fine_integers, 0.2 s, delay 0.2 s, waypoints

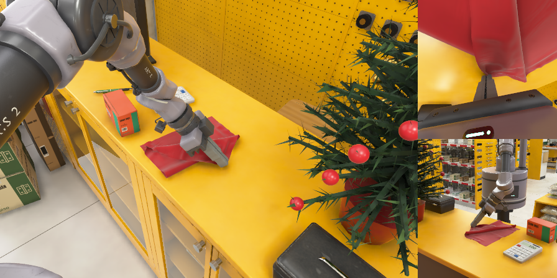R 555 -276 1003, -2 -62 -79, 100 -3 0, 2. Camera 8 -246 1580, 74 1 -68, 5 -100 4
55463,-27622,100269,18679,18112,-6464,165

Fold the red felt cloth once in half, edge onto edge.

56137,-27551,102647,18727,18012,-6469,33
